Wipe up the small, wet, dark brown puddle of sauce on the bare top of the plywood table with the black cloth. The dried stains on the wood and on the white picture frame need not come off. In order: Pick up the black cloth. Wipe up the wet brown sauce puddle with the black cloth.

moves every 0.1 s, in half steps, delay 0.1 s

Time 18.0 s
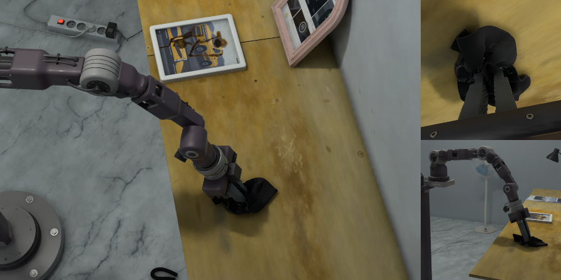C564 R530858389546588491519500598011e456759413

R475506499
R484504496
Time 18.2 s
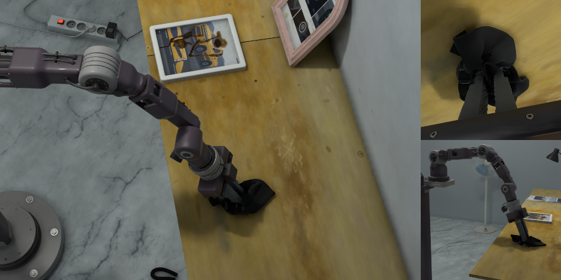C564 R528858389546588491519500598011e455757413

R494504493
R506506490
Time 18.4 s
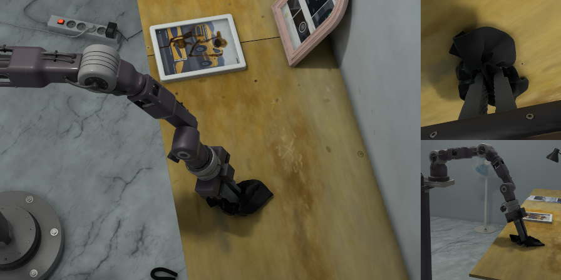C564 R527858389546588491519500598011e455756412

R515506488
R522504488
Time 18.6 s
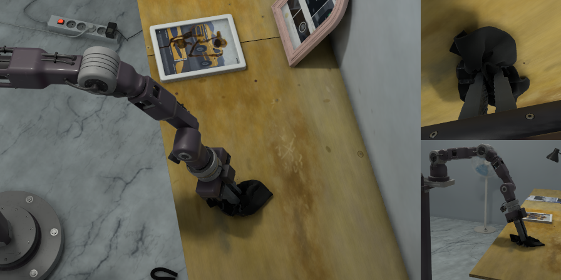C564 R528858388545589491519500598011e455756412

R520504488
R512504491
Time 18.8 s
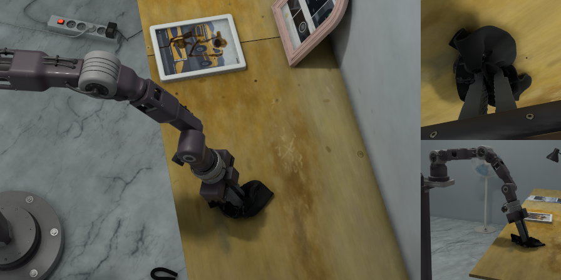C564 R530858387545589491519500598011e455758411

R502504491
R488504495
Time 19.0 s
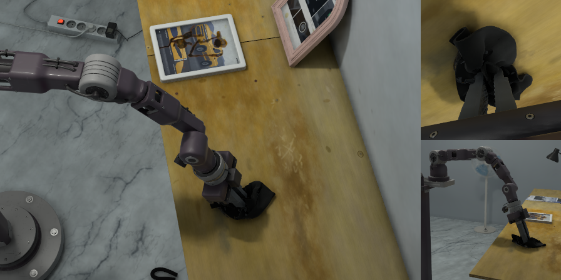C564 R531858386545589491519500598011e456760410

R478504496
R472506495
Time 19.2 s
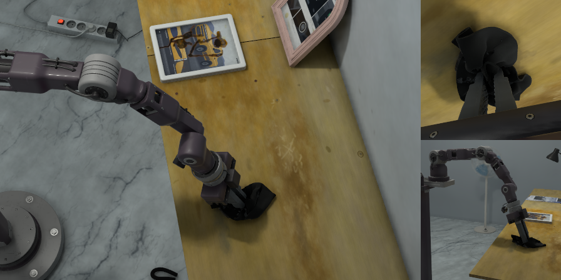C564 R530858386546589491519500598011e455759410

R476506494
R484504494
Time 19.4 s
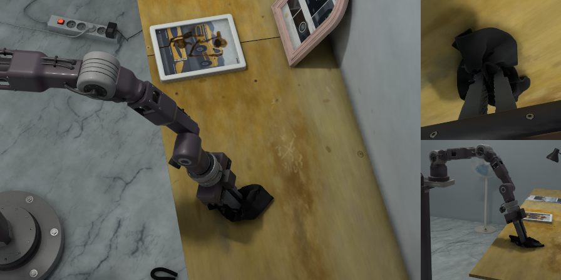C564 R528858385546588491519500598011e455757409

R494504493
R506506490
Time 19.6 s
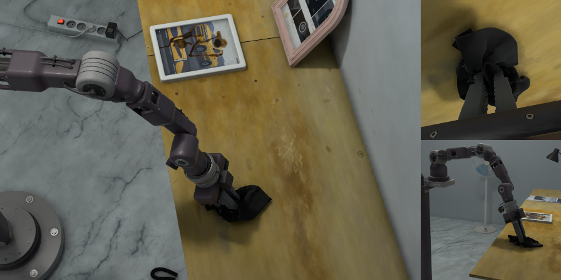C564 R526858385546588491519500598011e455756409

R515506488
R521504486
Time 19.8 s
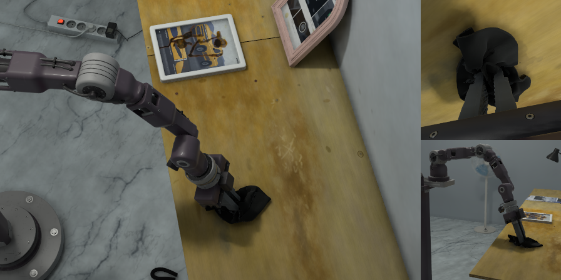C564 R527858384545589491519500598011e455756408

R519504486
R511504487
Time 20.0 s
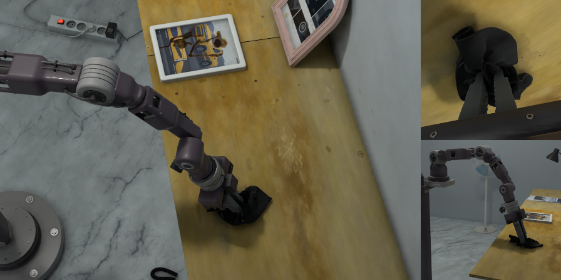C564 R529858382545589491519500598011e455758407

R499504490
R488506493
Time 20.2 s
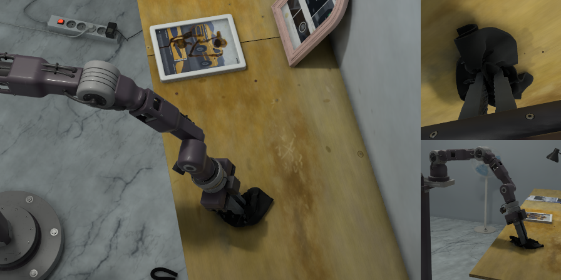C564 R530858381545589491519500598011e455760406

R478506494
R472504495
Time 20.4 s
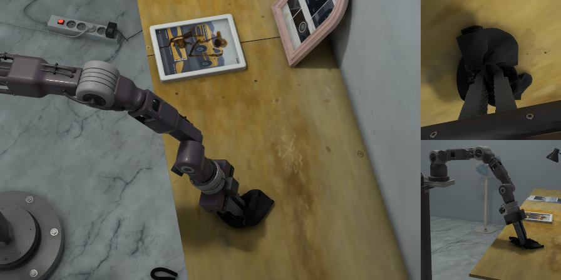C564 R529858381546588491519500598011e455759406

R474504495
R482506495
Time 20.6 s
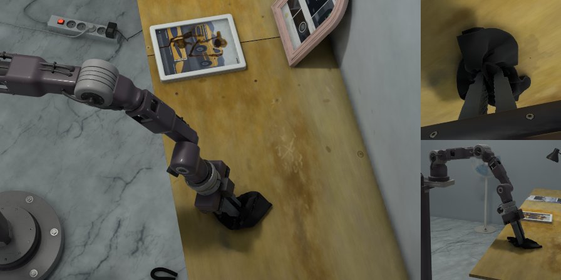C564 R526858380546588491519500598011e455757405

R493506491
R507506488
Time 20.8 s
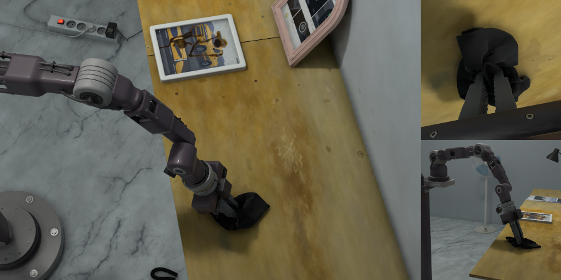C564 R525858380546588491519500598011e454756405

R515506486
R520504484
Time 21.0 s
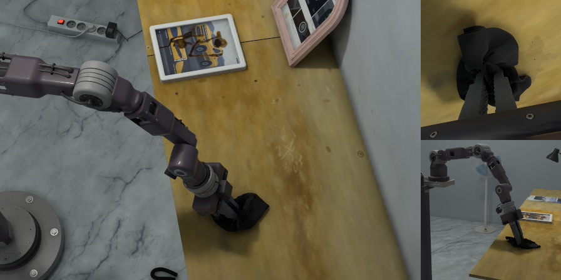C564 R526858379545589491519500598011e454756404

R517504485
R505504488
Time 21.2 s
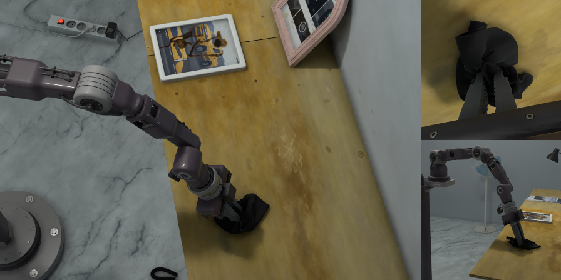C564 R528858377545589491519500598011e454758403

R493504489
R487504491
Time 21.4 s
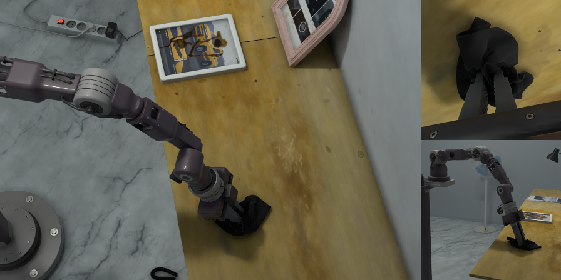C564 R528858376545589491519500598011e454759402

R487506491
hold
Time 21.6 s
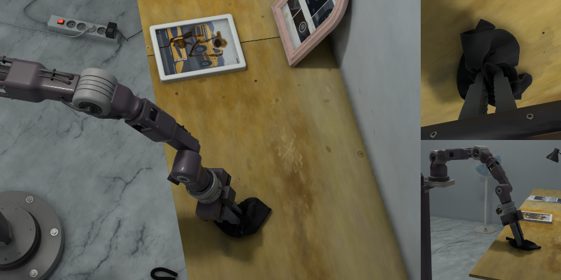C564 R527858375546588491519500598011e454758401

hold
R496504499
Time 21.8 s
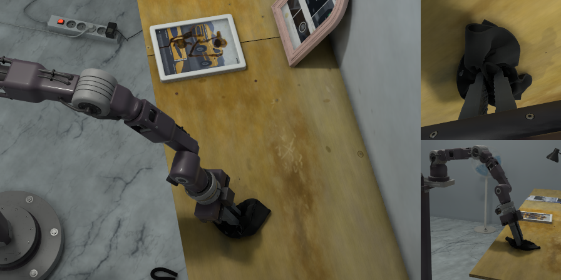C564 R527858375546588491519500598011e454758401

hold
hold
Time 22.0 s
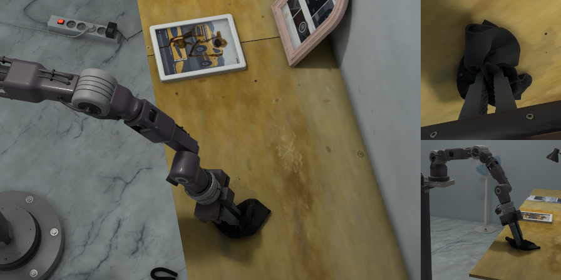C564 R527858375546589491519500598011e454758401

hold
R498494501
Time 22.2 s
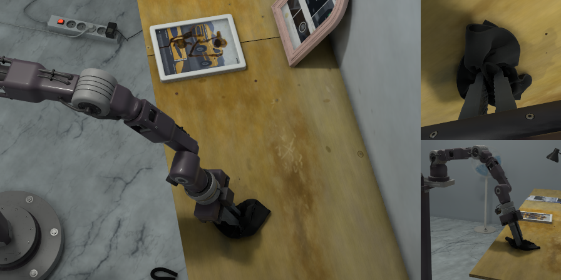C564 R527858375546589491519500598011e454758401

R498474501
R499458498
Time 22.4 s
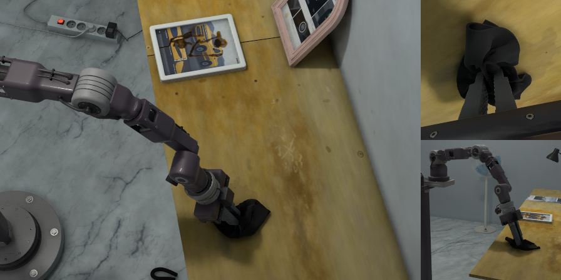C564 R526857375545589491519500598011e454757401

R500448494
R502452483501500502500
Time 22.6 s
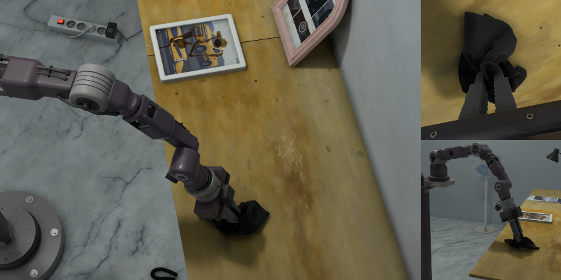C564 R526854375545589491519500598011e453754401

R505464465
R508484452
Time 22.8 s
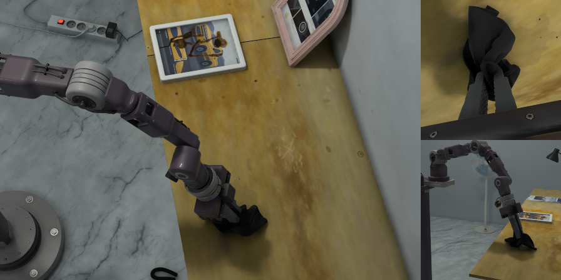C564 R527848373545589491519500598011e453751400

R508512452
R506534463
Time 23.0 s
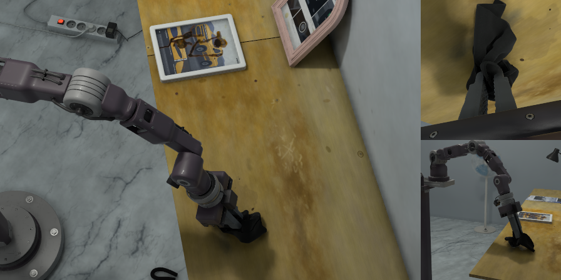C564 R527847368544589491519500598011e452751397

R504550476
R501556489
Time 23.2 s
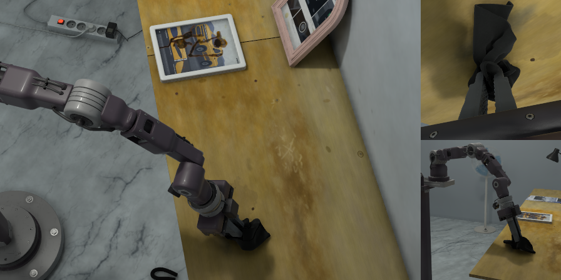C564 R528851364544589492519500598011e452755394

R501552496
R502538501
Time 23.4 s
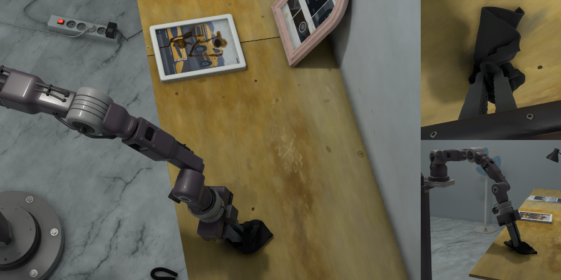C564 R528855364544589492519500598011e452761393

R504524505
R503514510
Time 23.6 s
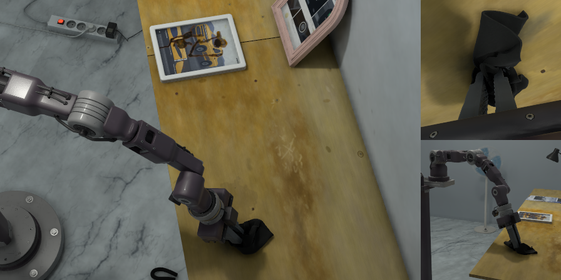C564 R528858364545589491519500598011e452764393

R506508513
R505506517
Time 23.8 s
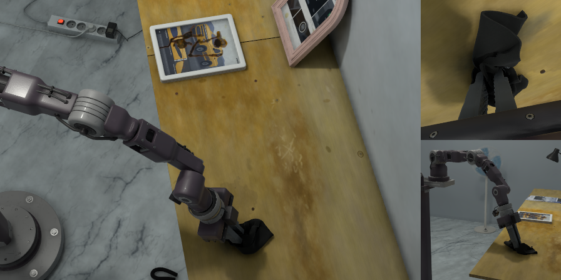C564 R529858364545589491519501598011e453764393

R499504519
R491506519
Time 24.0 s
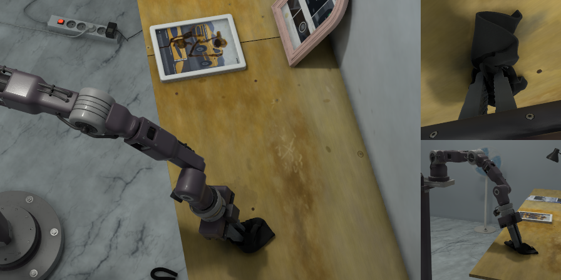C564 R529858365545589491519501598011e453764394

R484506519
R484506519
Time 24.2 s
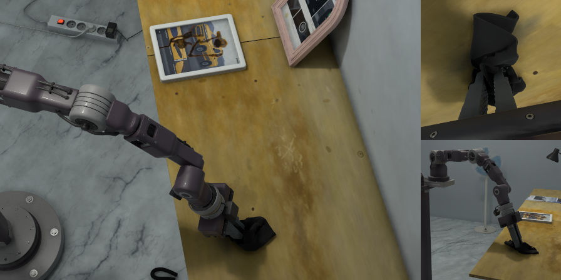C564 R528858367545589491519500598011e453762395

R488506518
R498506515
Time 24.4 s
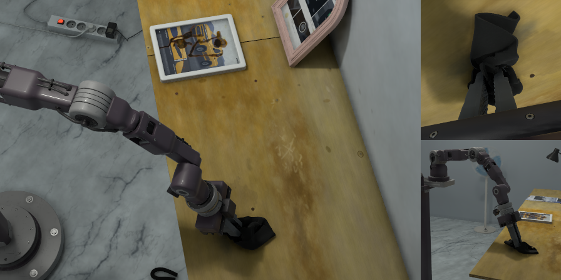C564 R527858368545589491519500598011e453760396

R506506515
R514506513
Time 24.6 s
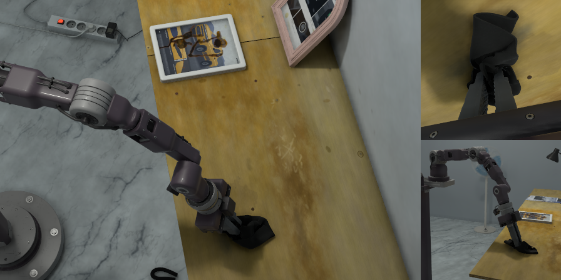C564 R527858369545589491519501598011e453760397

R518506514
R516504514
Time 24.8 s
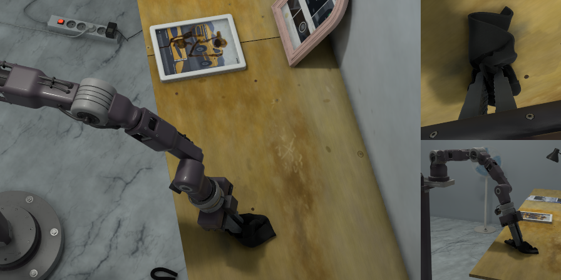C564 R529858370545589491519500598011e454761398

R510504514
R502504516
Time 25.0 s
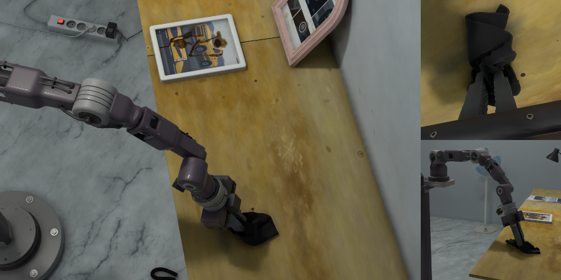C564 R530858371545589491519500598011e454762398

R492504517
R484506519
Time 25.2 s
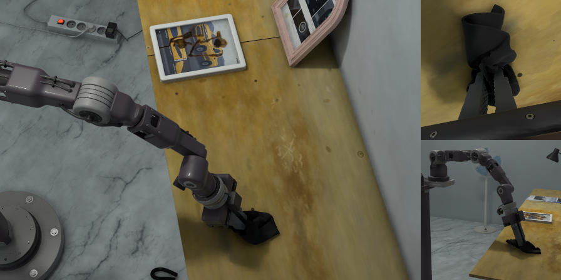C564 R530858372545589491519500598011e454762399

R482506519
R484504519
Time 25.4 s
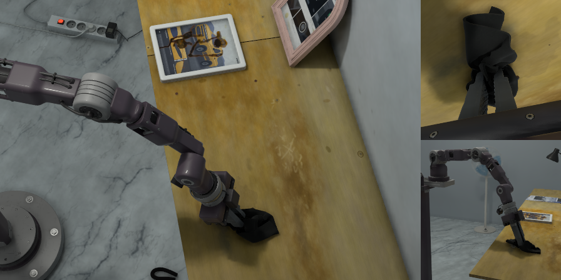C564 R529858374545589491519500598011e454761400

R489504520
R497506518
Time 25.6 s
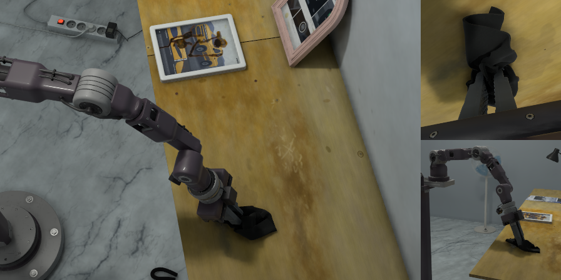C564 R528858375545589491519500598011e454759401

R508506514
R514504515
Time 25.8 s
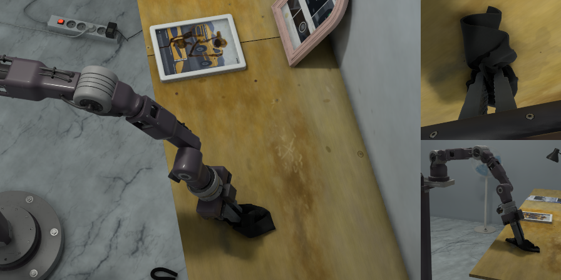C564 R528858377545589491519500598011e454758403

R518504514
R516504514
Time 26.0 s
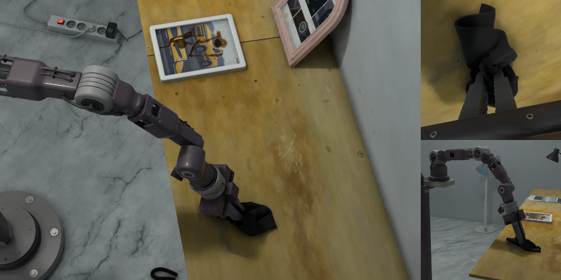C564 R529858378545589491519500598011e455759403

R510504514
R500504516
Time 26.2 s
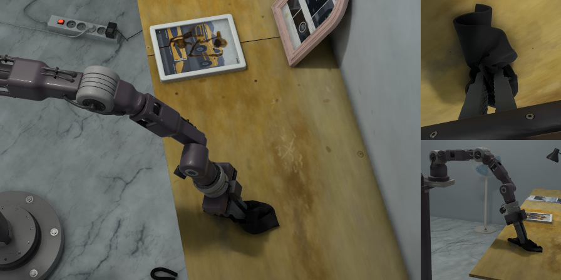C564 R531858379544589491519500598011e455761404

R493506519
R487504520
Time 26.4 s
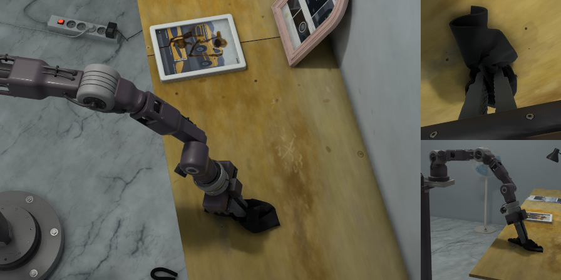C564 R531858380545589491519500598011e455761405

R483504521
R483506521
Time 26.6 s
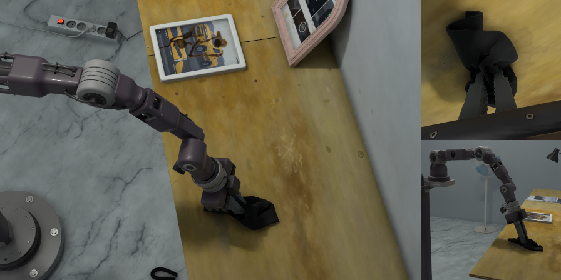C564 R530858382545589491519500598011e455759407

R489506520
R497504518
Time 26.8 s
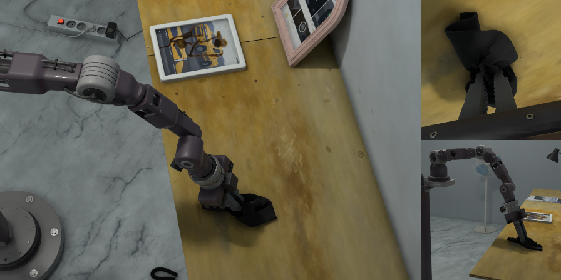C564 R528858384545589491519500598011e455758408

R507504517
R514506515
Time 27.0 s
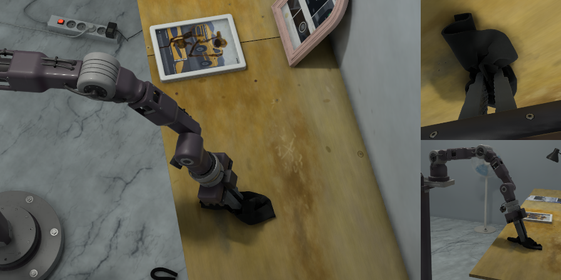C564 R528858385545589491519500598011e455757409

R519504516
R517504516
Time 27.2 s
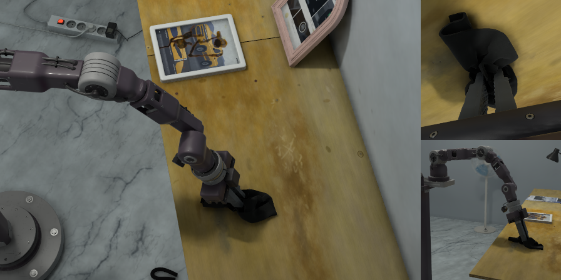C564 R530858386545589491519500598011e455759410

R511504518
R501504518
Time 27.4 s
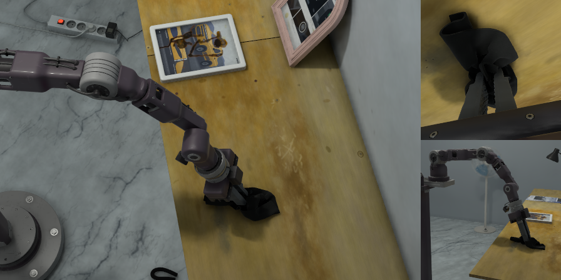C564 R532858388545589491519500598011e456760411

R493504519
R485506521
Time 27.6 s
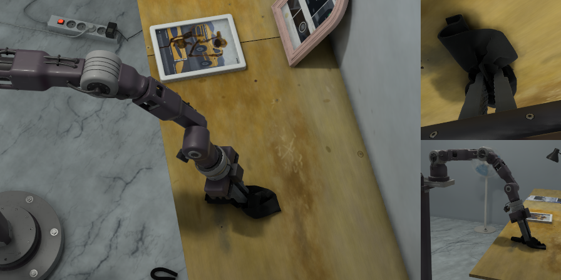C564 R532858389545589491519500598011e456760412

R481504522
R485504523
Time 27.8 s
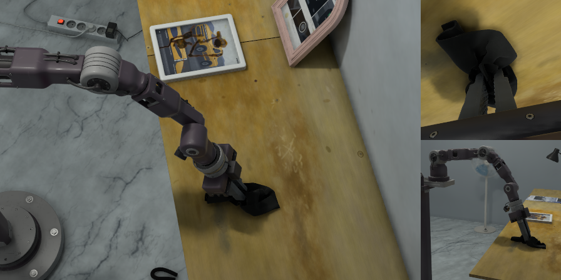C564 R531858390545589491519500598011e456759414

R495506520
R503506518
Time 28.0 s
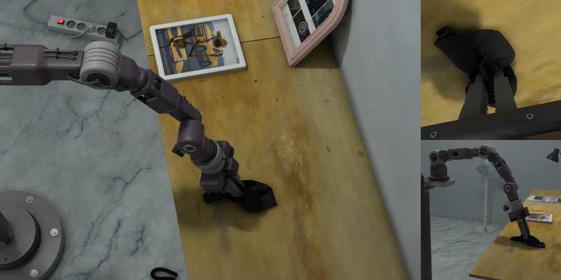C564 R529858393545589491519500598011e456757415

R507504517
R506504515
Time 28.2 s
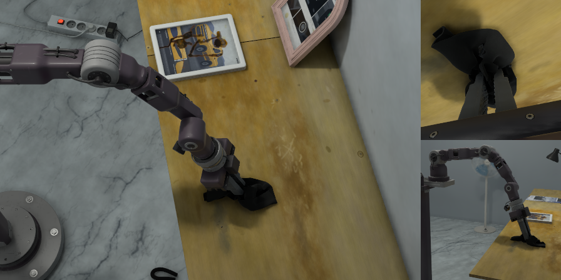C564 R530858394545589491519500598011e456758417

hold
hold
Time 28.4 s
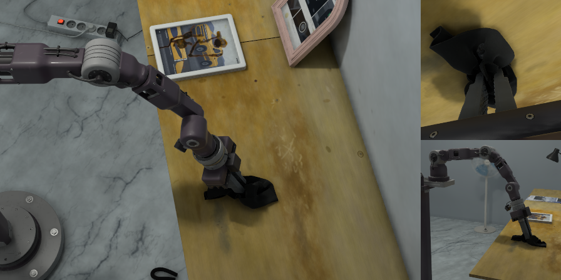C564 R530858395545589491519500598011e456758418

R501504502
hold
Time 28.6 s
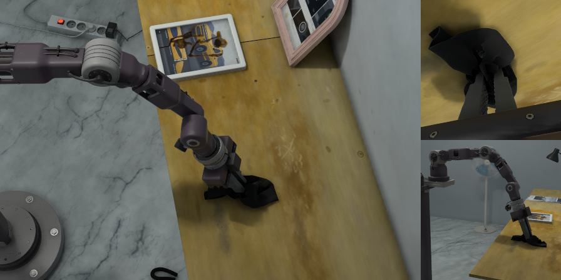C564 R530858395545589491519500598011e456758418

hold
R498476507
